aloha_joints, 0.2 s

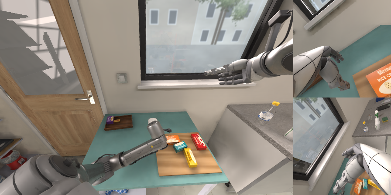R joints 83 47 -32 110 -119 91 -44, 609 -2 564, 36 82 -44, 78 -52 -34, 104, tips 9 -10 133, 25 112 135, 7 113 135, -11 113 131. L joints 17 22 -32 113 -18 -96 68, 605 253 95, 20 9 -98, -80 -56 -21, 77, tips 11 -5 134, 26 -98 136, 7 -98 136, -11 -44 71. Torso joints 770. Base. Camera 133 45 692, 74 43 -52, 50 -87 0
[0.305, 0.378, -0.551, 1.975, -0.320, -1.683, 1.185, 0.74, 0.011, -0.005, 0.134, 0.026, -0.098, 0.136, 0.007, -0.098, 0.136, -0.011, -0.044, 0.071, 1.447, 0.821, -0.550, 1.915, -2.075, 1.580, -0.768, 1.00, 0.009, -0.010, 0.133, 0.025, 0.112, 0.135, 0.007, 0.113, 0.135, -0.011, 0.113, 0.131, 0.770, 0.000, 0.000, 0.000]

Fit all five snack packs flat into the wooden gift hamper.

[0.403, 0.279, -0.571, 1.900, -0.258, -1.799, 1.167, 0.75, 0.011, -0.004, 0.134, 0.026, -0.098, 0.136, 0.007, -0.098, 0.136, -0.011, -0.044, 0.071, 1.446, 0.821, -0.550, 1.917, -2.075, 1.579, -0.768, 1.00, 0.009, -0.010, 0.133, 0.025, 0.112, 0.135, 0.007, 0.113, 0.135, -0.011, 0.113, 0.131, 0.770, 0.000, 0.000, 0.000]
